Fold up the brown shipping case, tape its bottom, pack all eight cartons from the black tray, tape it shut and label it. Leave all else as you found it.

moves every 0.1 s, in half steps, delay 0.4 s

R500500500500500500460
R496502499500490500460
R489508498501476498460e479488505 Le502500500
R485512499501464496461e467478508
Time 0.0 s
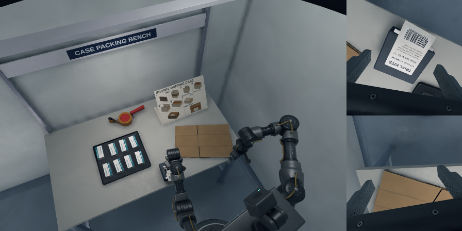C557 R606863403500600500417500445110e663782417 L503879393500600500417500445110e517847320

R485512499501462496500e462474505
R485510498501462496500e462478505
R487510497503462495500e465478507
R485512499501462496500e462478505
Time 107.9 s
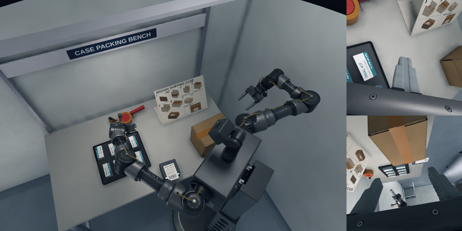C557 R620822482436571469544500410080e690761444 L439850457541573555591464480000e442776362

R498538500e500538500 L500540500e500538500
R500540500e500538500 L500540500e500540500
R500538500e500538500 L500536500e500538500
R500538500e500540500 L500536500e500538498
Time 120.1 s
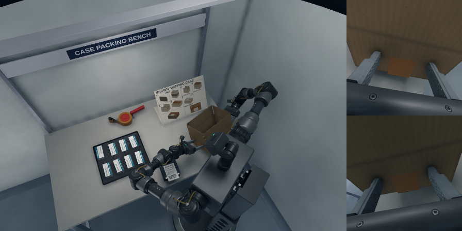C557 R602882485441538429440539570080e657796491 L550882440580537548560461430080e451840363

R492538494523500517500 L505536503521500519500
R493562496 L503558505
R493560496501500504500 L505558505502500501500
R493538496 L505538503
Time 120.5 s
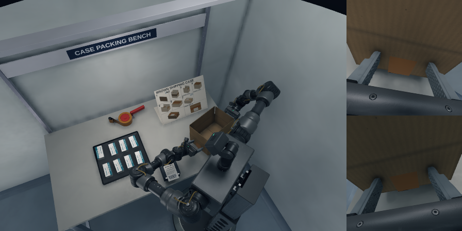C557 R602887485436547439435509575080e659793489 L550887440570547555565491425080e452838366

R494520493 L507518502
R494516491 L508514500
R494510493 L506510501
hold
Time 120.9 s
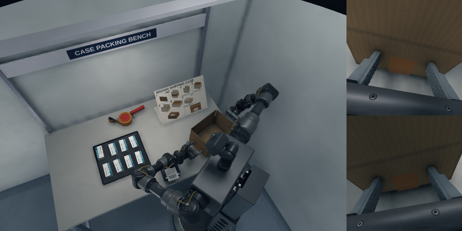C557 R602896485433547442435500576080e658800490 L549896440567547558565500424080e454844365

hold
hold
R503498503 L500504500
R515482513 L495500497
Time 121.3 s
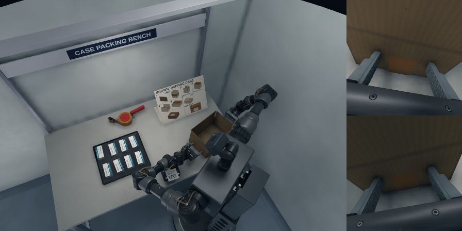C557 R602899485433547442435500576080e658802491 L550899440567546558565500424080e455846364

R529446524 L490492492
R532414523 L485484489
R524396504 L484472483
R512394481 L481460482
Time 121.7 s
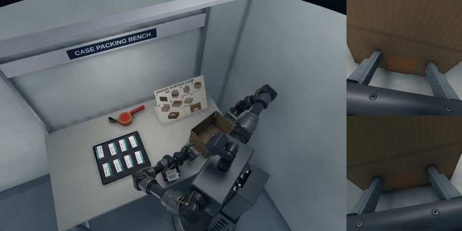C557 R603899486433546442434500576080e658803491 L550900440567547558565500424080e455847364

R501398454e520406454 L482450484
R494406435e518408448 L482446486
R492410424e515412443 L485446487
R489414420 L487448489
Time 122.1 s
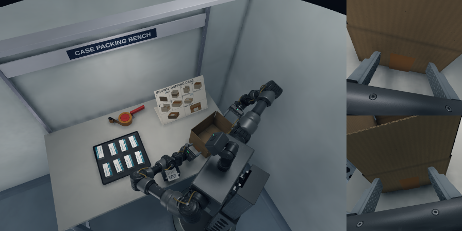C557 R608881488433547442435500576080e660789487 L547895438567547558566500425080e452844362

R485418421 L488448493
R485418423 L491446496
R487416423 L495444495e487448505
R490420426 L499446494
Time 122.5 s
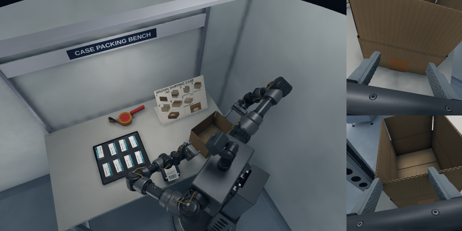C557 R607862475433547443435500576080e664770477 L543884435567547558566500425080e447836360

R494448452 L501466496
R498480482
hold
R499502504 L499500504
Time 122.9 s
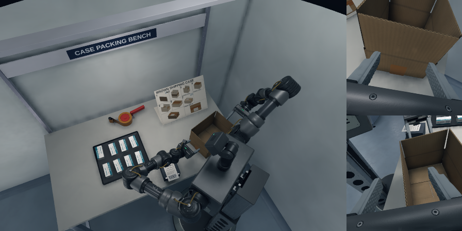C557 R604845459433547443435500576080e664752463 L542873434567547558566500425080e444827360

hold
R499494496e500496502 L500494498e500494500
R500482498e500484502 L500484498e500484500
R500468500e500468500 L500468500e500468500
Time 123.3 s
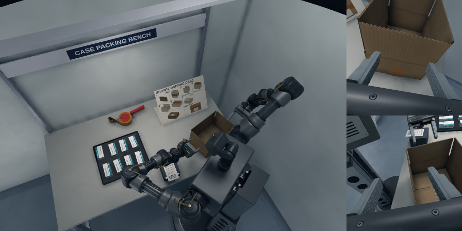C557 R604840455433547442435500576080e663747456 L542870433567547558566500424080e443823360

R500454502e499456494 L500454502e500454500
R502450500e500452492 L500448500e499450502
R501452498e501456496 L500452498e500454500
R500456498e500456500 L500456498e500456500
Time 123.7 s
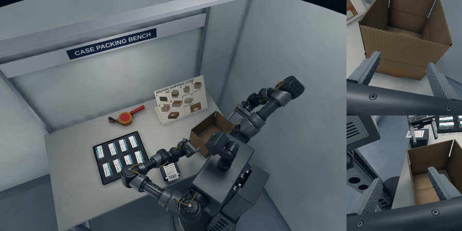C557 R603837455433547442435500576080e663743456 L542867433567547558566500424080e443819360

R498458500e500458502 L500458500e500458500
R500464500e499460506 L500464500e502462500
R500476500e500470510 L500476500e502474500
Re500488508 Le503490497
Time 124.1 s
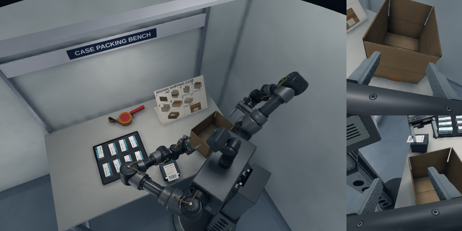C557 R604828455433547442435500576080e663736455 L542858433567547558566500424080e443811360

R500498500
hold
L500498500
hold
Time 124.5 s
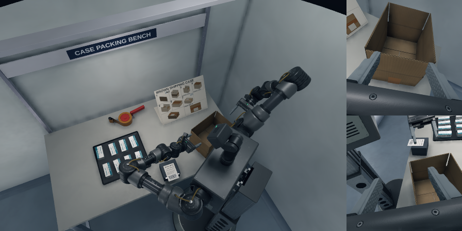C557 R604821455433547442435500576080e663728456 L542851433567547558566500424080e443804360

hold
B500500496
B500500488
B500500478
R502500500 B500500468
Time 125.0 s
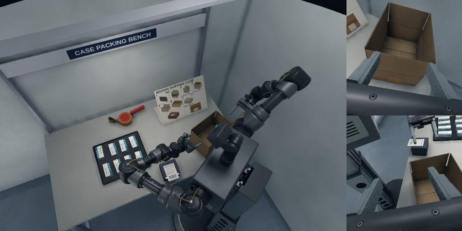C557 R604821455433547442435500576080e663728456 L542851433567547558566500424080e443804360

B500500459
B499500452
R502500500 L502500500 B499500445
L502498500 B500500438
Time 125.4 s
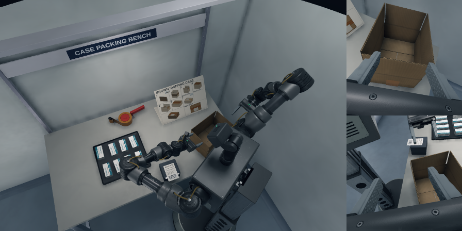C557 R608821453431547445438500579080e667728453 L545851435569547555562500422080e443804365

B500500433
B499500428
B499500423
L501500498 B499500420
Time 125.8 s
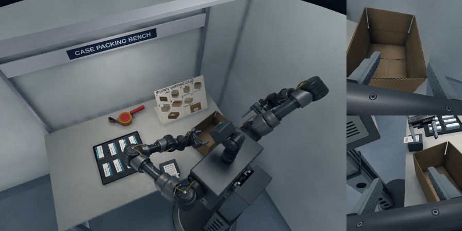C557 R626821446422547459453500588080e684728434 L561851439578547541547500412080e448804390

B499500420
R500500498 B499500419
B499500420
B499500423
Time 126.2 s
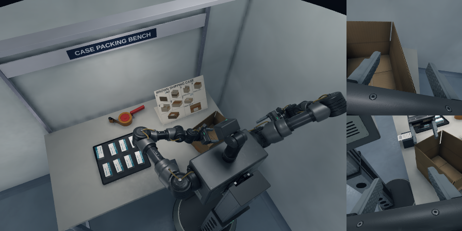C557 R643821434415547475472500596080e696728414 L578851440585547525528500404080e456804411

B499500426
B499499429
B499499435
B499499440
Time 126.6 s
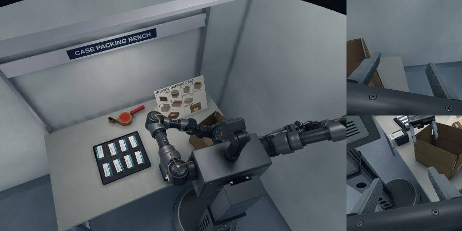C557 R661821415412547496496500600080e708728383 L599851437588547504504500400080e474804438

B499499447
R498498500 B499499456
B499499465
B499499473
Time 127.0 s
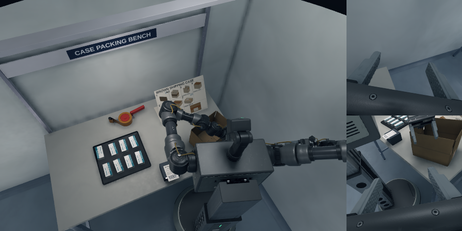C557 R673821394413547517519500598080e711728348 L618851429587547483481500402080e500804462

R499500502 L499500502 B500499482
B500499491
L499500502
hold
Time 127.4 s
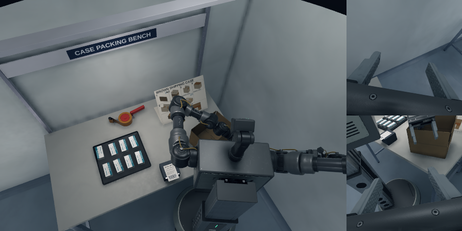C557 R677821382416547527530500595080e709728332 L627851424584547474470500405080e513804469

hold
hold
R500500500
hold
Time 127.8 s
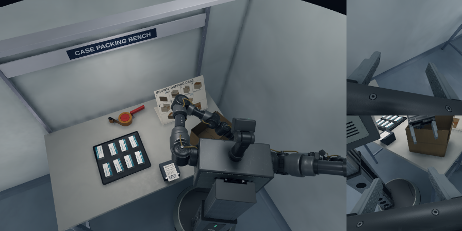C557 R678821381416547528532500595080e709728330 L628851423584547472469500405080e514804470

hold
R500504518487510499500 L472502536492494508484 B500500500
R501506537475522500500 L443504572484486518500
R501508545471526499500 L425504588481482521500
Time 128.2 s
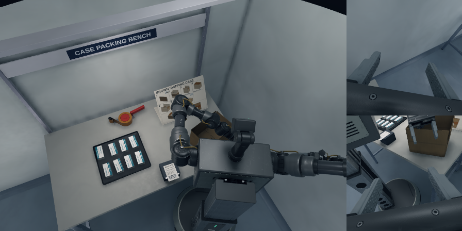C557 R678821381416547528531500595080e709728330 L627851423584547472469500405080e514804470

R499508546471526499500 L420506585479482522500
R500508543471526499500 L421506579479484522500e429454495
R500508541471528499500 L422504575481484523500
R501508539471528499500 L419504573481482523500
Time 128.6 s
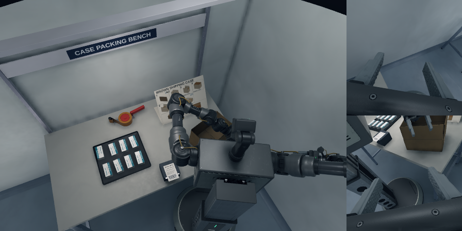C557 R678822386419550530540511591080e710728330 L620852432582552474475491404064e508800471

R501508539471526499500 L415506572481480521500
R501508539470526497500 L413504575482478521500
R502508541470528497500 L413502575484478520500
R501510547473530500500 L412502571486476520500e450466479
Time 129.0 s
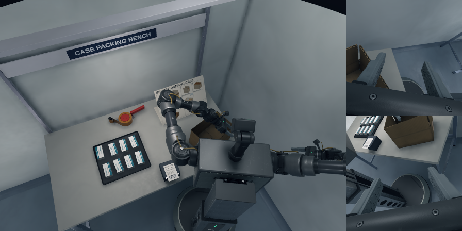C557 R678824396426559534558530575080e711728333 L601853450575561476492472404064e489790469

R503512555478532501500 L409502566485476522500e452462481
R503512555478532501500e513502538 L408500562485476522500
R503510553477534499500 L408500560484478520500
R502510551477534499500 L403504557484478520500
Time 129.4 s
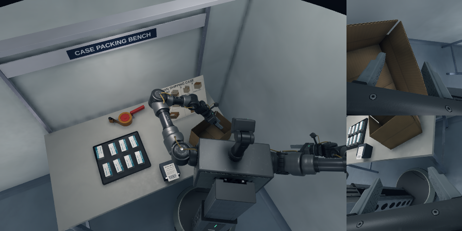C557 R678826403433566534570542557080e712727337 L585854464570568479510462408064e480785466

R503508547479534499500 L397502552484476520500
R505510544480532501500 L396502544485476522500
R504510542478532501500 L394500538485476522500e470470479
R502510543478534501500 L392502531485476522500e472472478
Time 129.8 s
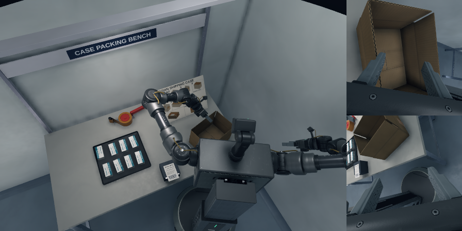C557 R679829414441572537581550531080e715728345 L566854477563576482531455416064e470779462

R501510545477534499500 L389502525485474522500e467476475
R501508545482534500500 L388506521488472519500e464484472
R501506545486536501500e494490551 L387506517492472518500
R502508543486538501500 L389504509492470518500
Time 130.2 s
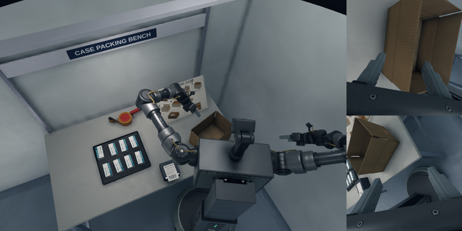C557 R679831424449577538584554503080e716728353 L544854486554582484552452429064e462774457

R502508543486538501500 L391500500492470518500
R503508545488536501500e499506539 L389500492495470520500
R503508547488536501500e501508539 L388500486495472520500
R503510547486538501500e495506548 L389500482494472518500e456506455
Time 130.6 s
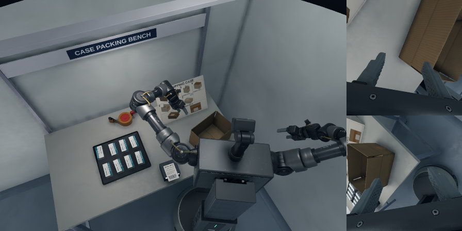C557 R679833434460583539580552471080e715726367 L517855490545589488573456448064e452770449

R502510549486538501500e497508554 L390504480492472518500e458512457
R501510555486538501500e501516553 L390510478492470518500e463510458
R502510557488538501500e503520553 L391514475492470518500e467506459
R502508549490538502500e499518548 L394520472492470518500e470508462
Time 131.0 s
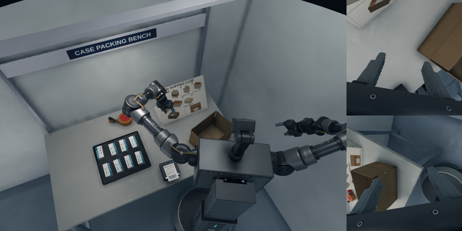C557 R680834443468586540570550449080e715726374 L497855488536593492586463465064e445769442

R503506538494538501500e499514537 L396524470494472518500
R502506534496540501500e494512536 L397530466496470517500
R503506536496540501500e494512541 L397534459498468517500
R503506538496540501500e494516543 L401538458500468516500
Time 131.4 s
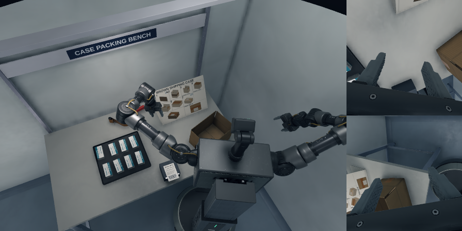C557 R680837454479590539553544427080e714729386 L474857483526596493595473487064e437771432

R504508540496540501500e493518545 L401542456502468516500
R504510542496540501500e485516549 L405546455502468516500
R502508541496538501500e484516551 L411546456502468516500
R502508541496540501500e488522550 L414552453502468516500e480536451
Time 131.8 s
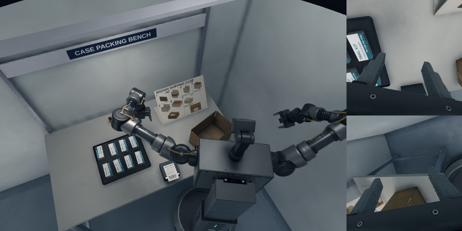C557 R681838462489591540530542414080e713732394 L453863475516599496598484509064e430775423

R503508538496536501500e491524546 L421552455502472516500e483536455
R504506524496524501500e493518529 L449534469500482510500e489524472
L481512488
R502500500
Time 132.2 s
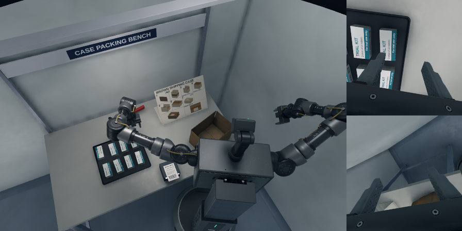C557 R681840471501592539500539408080e711737406 L431875465505600500594496534064e423783409

hold
L502498500
hold
hold
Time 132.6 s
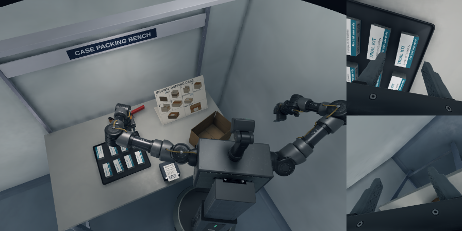C557 R682841475505593537490537408080e710739410 L424879461501600500591499542064e422786405

L500500502
L501500504
hold
hold
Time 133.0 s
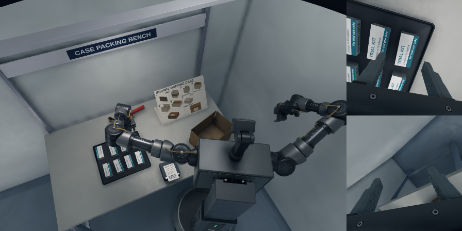C557 R682841475504593537490537408080e709739410 L425879461500600500591500541064e422786405

hold
L514534482
L526568465
L532586455
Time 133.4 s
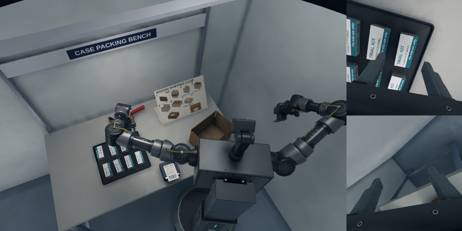C557 R682841475504593537490537408080e709739410 L425879461500600500591500541064e422785406

Re502500500 L530584462500498500500e500526498
L520574472
L509564487
L503554497
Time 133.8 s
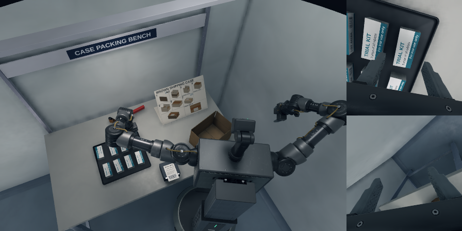C557 R682841474504593537490537408080e709739410 L429890456500600500591500541064e422788405

L502548500
L500530500
hold
hold
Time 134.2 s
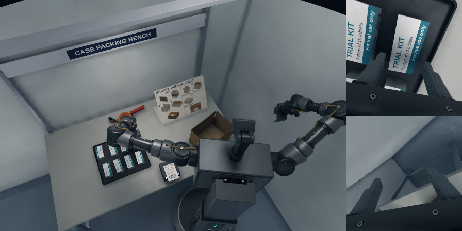C557 R682841474504593537490537408080e710739410 L432903452500600499591500542064e423792407

L500498500502500500474
hold
hold
hold
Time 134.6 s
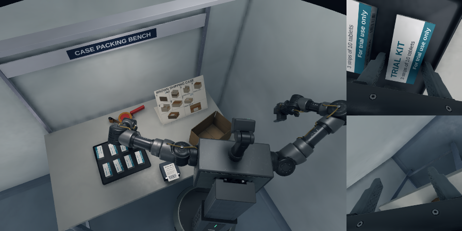C557 R682841475504593537490537408080e710739410 L432909452500600500591500542064e424794410

hold
hold
hold
hold
hold
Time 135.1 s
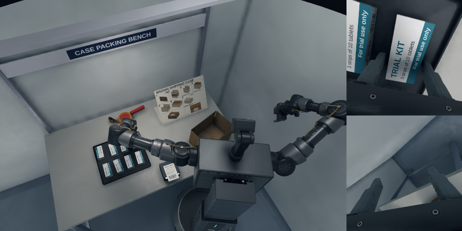C557 R682841475504593537490537408080e710739410 L432909452500600500591500542064e424794410

hold
L502456501
L505412505
L514388513500502500500
L523388519500506498500
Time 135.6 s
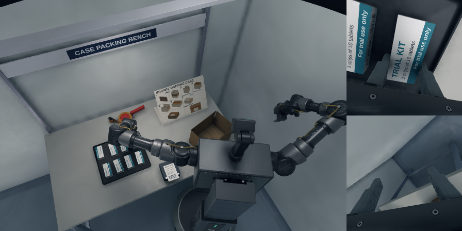C557 R682841475504593537490537408080e710739410 L432909452500600500591500542046e424794410

L537396532501510498500
L549408540501512496500
L557414546503514495500
L561416549503514495500
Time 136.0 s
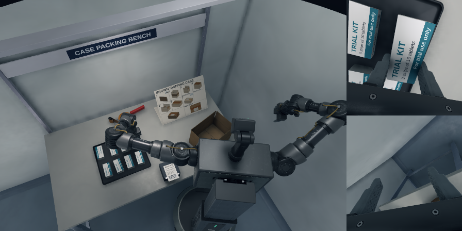C557 R682841474504593537490537408080e710739410 L434891454501600501591499541046e422790404

L566418550503514495500
L570422551502516493500e521464551
L574434552504518493500e525454553
L582442556504518493500e531444558
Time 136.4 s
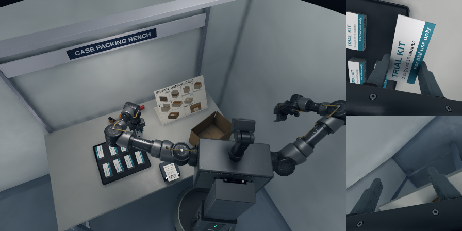C557 R682841475504593537490537408080e710739410 L444872462504600503594495533046e422787405

L589460554503520495500e539450567
L597476550503522495500e544464570
L600490546504522493500e545478565
L603498541504522491500
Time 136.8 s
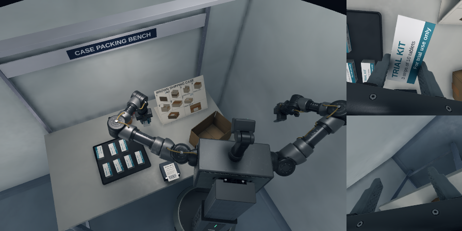C557 R682841475504593537490537408080e710739410 L458857473508600505597491521046e426780415

L606500536504524493500
L609498531502524493500
L611496526502524493500
L612498522503524495500
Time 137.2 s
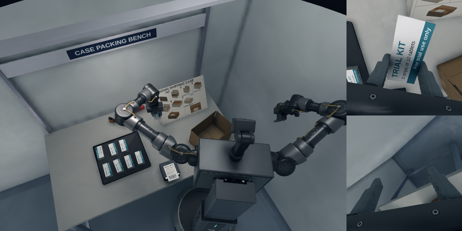C557 R682841475504593537490537408080e710739410 L479853483513599506599487506046e435771429

L611498516503524495500e565488556
L607498507501526496500
L608498496499526496500
L611500489500526498500
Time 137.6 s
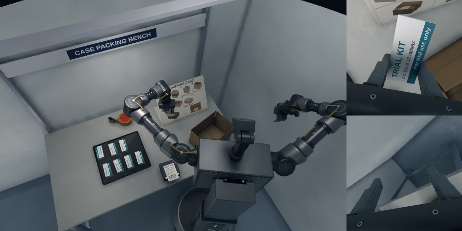C557 R682841475504593537490537408080e710739410 L501852490518598505598482488046e446770442

L611500483500526498500
L609502475500528498500
L605502468500528500500e581492536
L602502461498528500500e586490532
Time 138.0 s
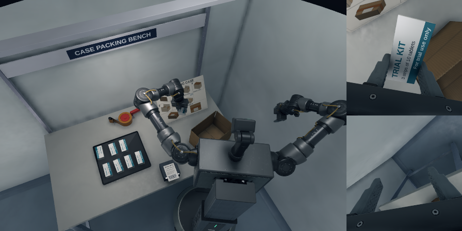C557 R682841475504593537490537408080e710739410 L524852491521598501594480471046e460768454

L602498452498526500500
L598496447499526502500
L594496440497528505500
L589496433498530507500
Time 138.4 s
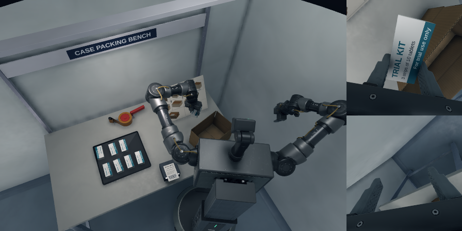C557 R682841475504593537490537408080e710739410 L547853486521598497586480453046e476767463

L585498428498530507500
L580498431497528505500
L551500455497518503500
L519500483499508502500
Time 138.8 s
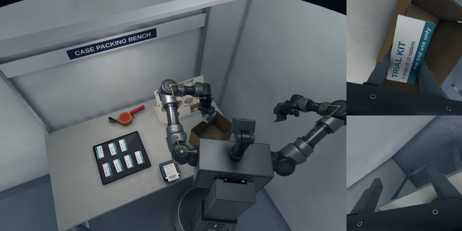C557 R682841475504593537490537408080e710739410 L569852472516598490574482435046e500765469

hold
hold
hold
hold
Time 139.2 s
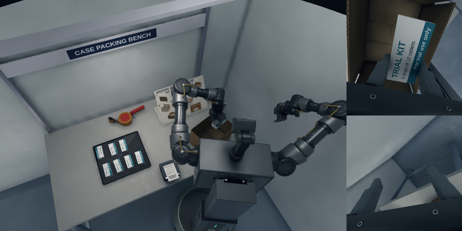C557 R682841474504593537490537408080e710739410 L581852463511599487565483426046e513765470

hold
L502498500
hold
hold
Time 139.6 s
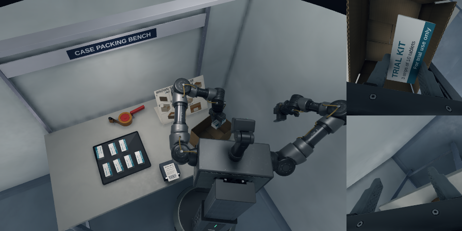C557 R682841475504593537490537408080e710739410 L580852463511599487564483426046e514765470

hold
hold
L500546500e505524505
L500592500
